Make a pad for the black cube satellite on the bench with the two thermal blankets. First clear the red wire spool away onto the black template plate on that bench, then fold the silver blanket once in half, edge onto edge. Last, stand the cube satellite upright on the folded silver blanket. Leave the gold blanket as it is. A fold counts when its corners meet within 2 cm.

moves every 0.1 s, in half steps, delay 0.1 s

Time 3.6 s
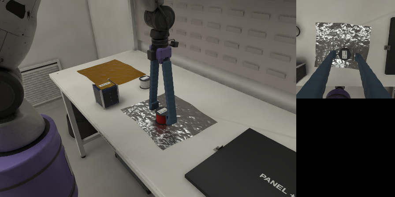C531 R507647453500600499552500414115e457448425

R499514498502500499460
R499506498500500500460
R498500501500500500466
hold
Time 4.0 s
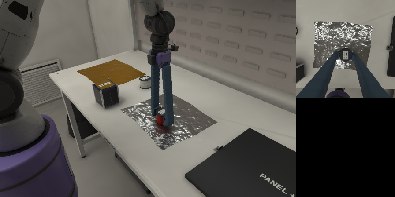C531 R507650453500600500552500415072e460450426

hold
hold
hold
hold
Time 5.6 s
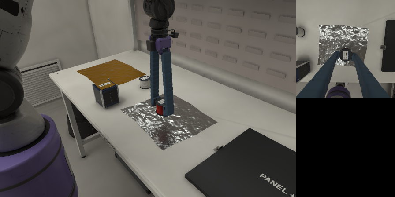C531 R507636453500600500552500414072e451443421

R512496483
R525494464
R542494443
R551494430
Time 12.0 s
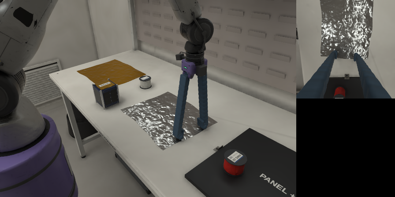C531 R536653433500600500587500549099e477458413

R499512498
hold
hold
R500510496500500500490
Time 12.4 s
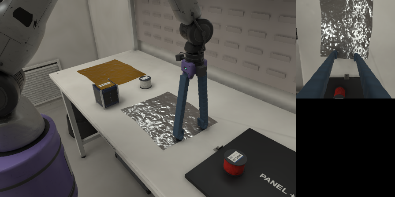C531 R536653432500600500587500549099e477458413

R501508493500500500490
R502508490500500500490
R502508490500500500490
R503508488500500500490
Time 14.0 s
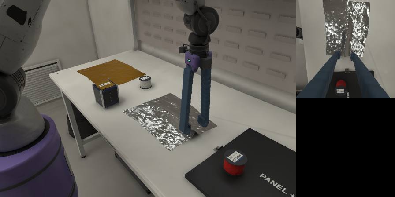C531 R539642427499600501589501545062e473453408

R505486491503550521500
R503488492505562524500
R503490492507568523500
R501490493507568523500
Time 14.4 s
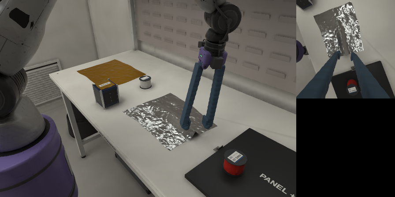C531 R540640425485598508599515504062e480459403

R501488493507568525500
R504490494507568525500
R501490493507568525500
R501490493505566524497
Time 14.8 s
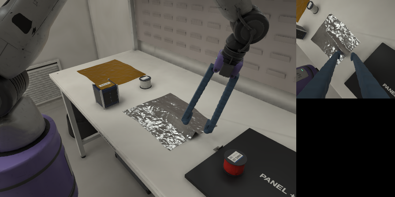C531 R540639424475594521587531462062e486464396

R501492493505566524500
R503496496506562522500
R501504497505544515500
R498514496504526509500
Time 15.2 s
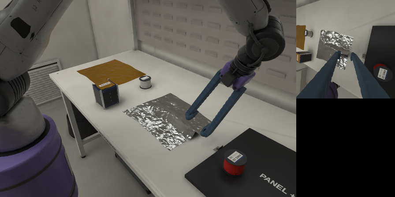C531 R541638423473589538553547429059e491468384

R498526501502512504500
R496530502
R496518502
hold
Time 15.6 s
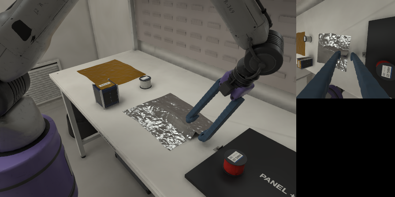C531 R541644424474588540548548426059e494471382

hold
hold
R495508504
R492518511
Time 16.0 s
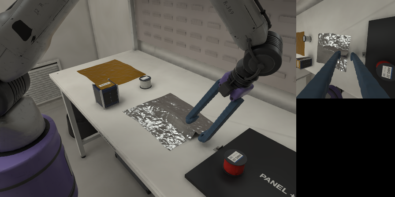C531 R541645424474588540548548426059e494471383

R483518521
R479508530
R476500533
R477498531500500500497
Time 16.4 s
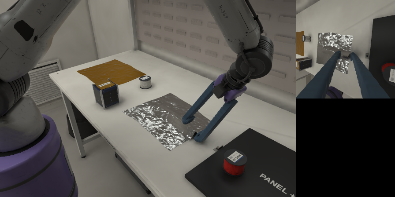C531 R537648430474588540548548426059e494471386

R482498524
R485498520500500500491
R488500517
R493500512500500500488
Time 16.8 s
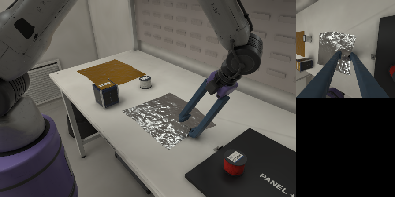C531 R533648434474588540548547426050e493470389

R495500504
R498502501501500502486
R501504497
R502504495502500499487
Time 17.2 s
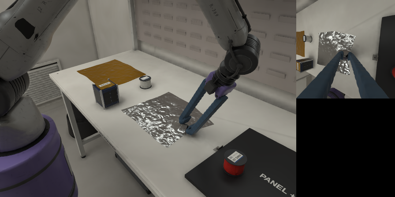C531 R533649435473588540548548426025e494471390

R503504492
R504504489500500500494
R505504491500500500494
R505504491
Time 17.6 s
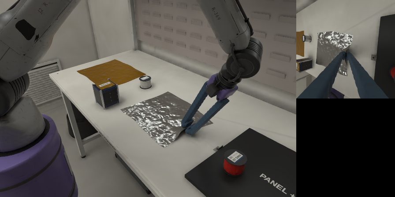C531 R534650434473588540548548427005e495472388

hold
hold
R500500500499500498490
hold
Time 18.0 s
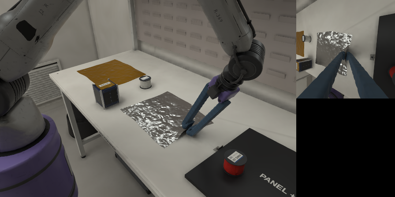C531 R535651433473587541547549427003e495473388

hold
hold
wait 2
R482484509492500493500
R464464517485502487500
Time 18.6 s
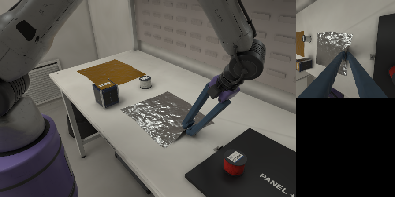C531 R534650433473587540547548426003e494471389

R450448530476502482500
R448442540472500482500
R452446547471500485500
R458456551473500486500
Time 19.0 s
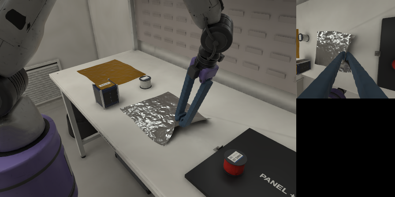C531 R525640440486596525551528419002e471452404

R463464548475500485500
R466466549476500487500
R466472554479500488500
R465478556479500488500
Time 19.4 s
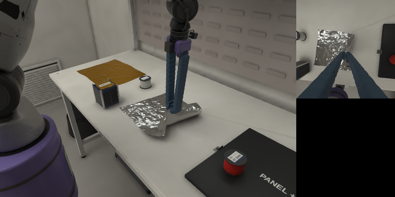C531 R517633451497600505553506415002e454444418

R462482560481500489500
R460486561481500489500
R459492559481500489500
R461498558481500487500
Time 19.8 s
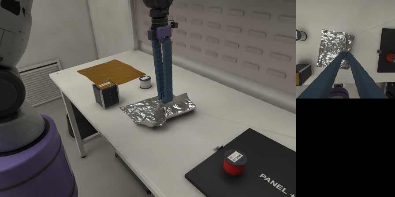C531 R509630464506599490553488416002e444444433

R462500560481500487500
R458506562481500487500
R457512564478502486500
R456516567477502484500
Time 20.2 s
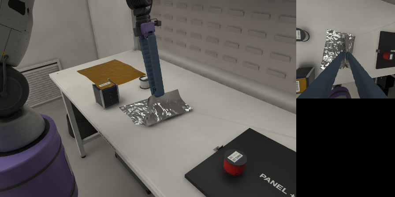C531 R500631478517595474551469420002e438450452

R453530573475500485500
R451544574478498486500
R460552561483500488500
R473548541489500492500
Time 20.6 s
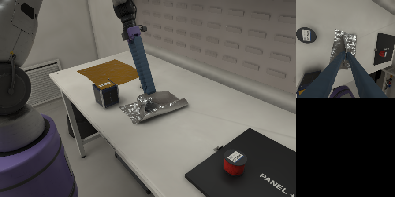C531 R492637492526587458547451426002e433462473

R483544526496500495500
R486536518499500498500
R491520509
R496504502500498500500
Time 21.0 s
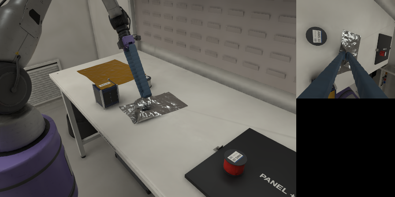C531 R487648499530583452544444430002e430475487

hold
R499496498499500498500
hold
hold
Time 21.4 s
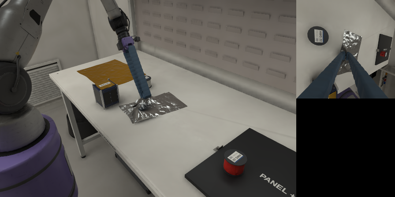C531 R487648499530582452544443430002e430475487

hold
R500498500
hold
hold
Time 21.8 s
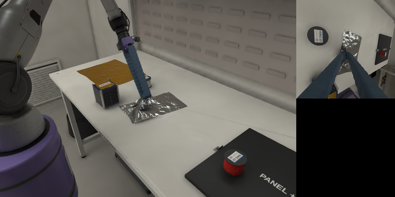C531 R487648499530582452544443430002e430475488

R499496498500500500513
R497494499500500500528
R496492502
R494490507
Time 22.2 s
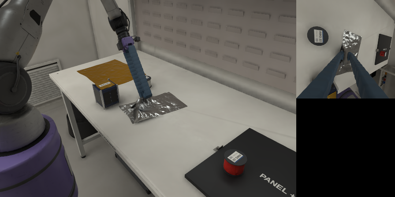C531 R487648499530582452544443430030e430475488

R488480517506500504500
R482468524512500507500
R481450525519500513500
R483440521526500517506
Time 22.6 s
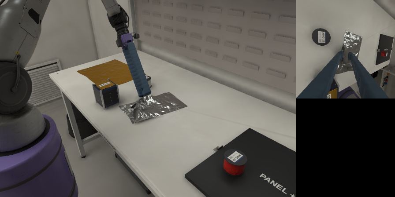C531 R485644503528585456545447428030e428471484

R497440504526502517500
R509448482526504517511
R518462474524512513500
R527470467522526509513
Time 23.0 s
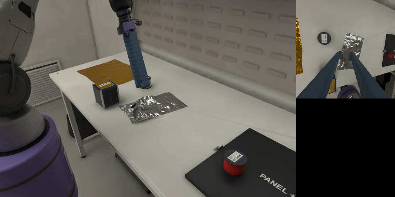C531 R485632503517595474549469419046e431452461

R528484467518548505500
R531498468513566500513
R534506469510572498500
R536508468509574496513
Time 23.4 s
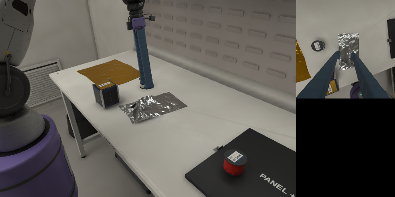C531 R491630496506598483515482403071e439450451

R537510465509574496500
R535512466509574496514
R535510466511574495500
R535508466511572495513
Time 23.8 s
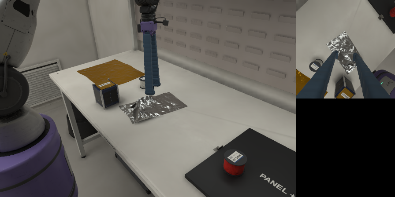C531 R499633489500599488461489409098e447450445

R535508466511572495500
R536510468509572496510
R533510471509564496500
R526506475507554497500
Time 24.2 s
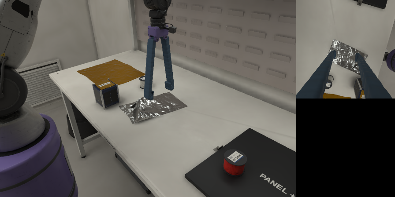C531 R507635482498600497419497441120e452450437

R515502484505532496500
hold
hold
hold
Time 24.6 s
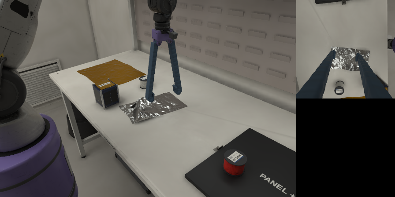C531 R510636480500600501409500459120e453449435

R498514501
R496534502
R496550502
R496554502
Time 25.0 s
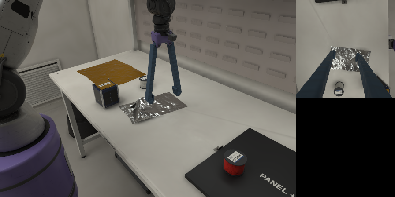C531 R510642480500600500409500458120e456452438

R498550501
R497542499
R497532499
R496524497500498500500
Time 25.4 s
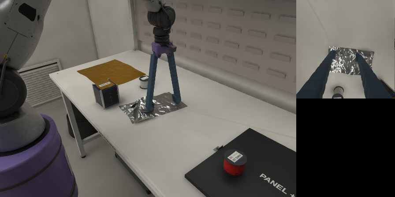C531 R509652480500600500409500458120e461458442

R490512487500486500500
R479510474498472501500
R472510469498462501500
R469510466499460503500
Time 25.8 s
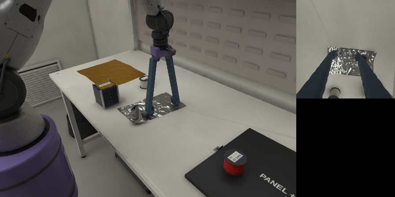C531 R507654478501600500416501447120e460456441

R470510465499460503500
R470510465498460501500
R469510468498460501500
R469510468498460501500
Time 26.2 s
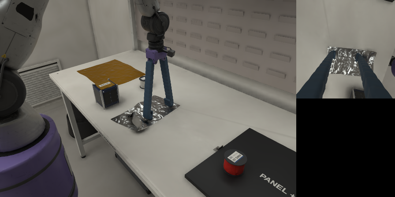C531 R503654472500600501432501427120e459454438

R469510468498460501500
R469510466498460501500
R471510467498462501500
R470510465498462501500
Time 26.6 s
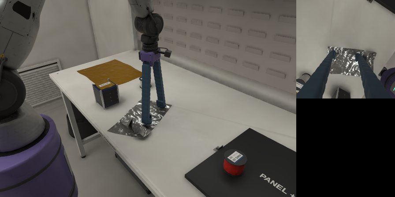C531 R496654466500600501458501409120e456451435

R471510467498460501500
R469510468498460501500
R471510467498460501500
R469510466498460501500
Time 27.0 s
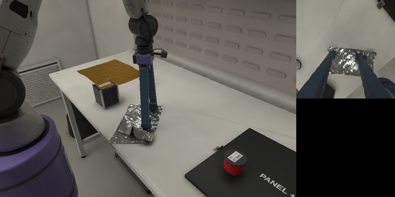C531 R491654460501600501484501401120e454448432

R469510466498460501500
R471510467498460501500
R471510467498460501500
R470510465498460501500
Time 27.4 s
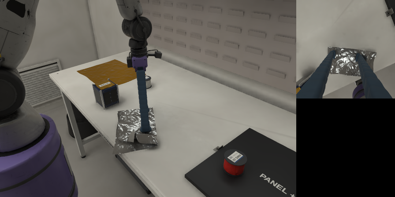C531 R486654454501600501509501400120e453447430

R469510468498460501500
R469510468498460501500
R471510467498460501500
R469508466498462501500
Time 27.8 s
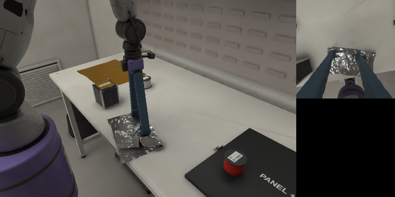C531 R480654447500600501540501409120e451445427

R467508467496466502500
R462508467495474504500
R450508455494484510500
R434508445489494514500
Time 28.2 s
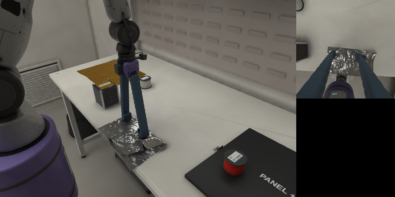C531 R475654442499600500558501419120e450444425

R423506439485498516500
R421506440486500518500
R437506450487500515500
R454508464490500511500
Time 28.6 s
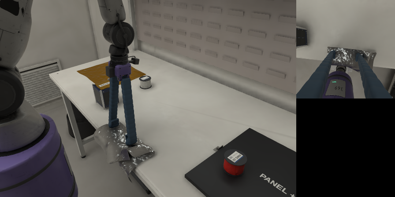C531 R461653431490599493560501420120e449443424

R474508483493500508500
R489508490
hold
hold
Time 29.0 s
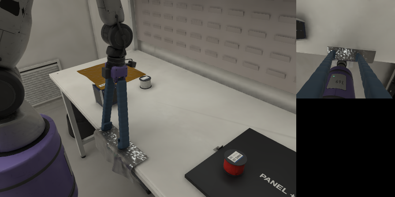C531 R455653427486598490560500420120e450443424

hold
hold
hold
hold
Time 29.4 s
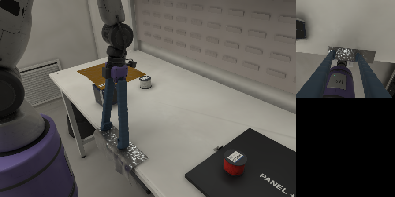C531 R455653427485598489560500420121e450443424

R516508510501500497500
R534510526504500494500
R557510542507500488500
R570510555510500484500
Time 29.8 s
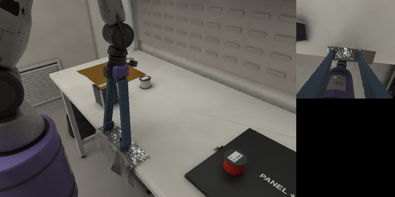C531 R459653430488599491560500420120e449443425

R580512562512500483500
R584510560510500484500
R583510563507500488500
R581510559
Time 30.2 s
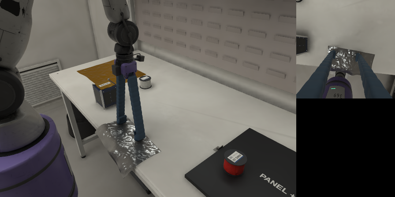C531 R473653440497600498560501420121e450444425

R500500500500500500500
hold
hold
hold
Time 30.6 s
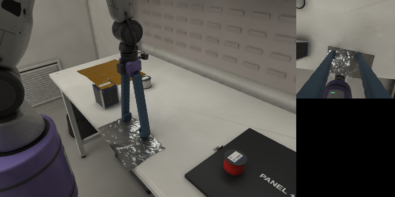C531 R476653443498600499560501420120e451444426

hold
R500504500501500497530
R503506501
R516508510501500497500
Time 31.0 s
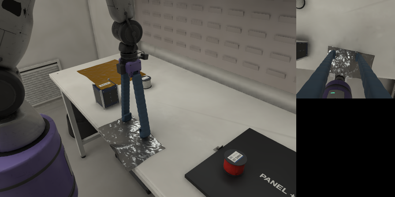C531 R476654443499600500560500420121e450444426

R531504523
R542502533
R548502535
R550502536
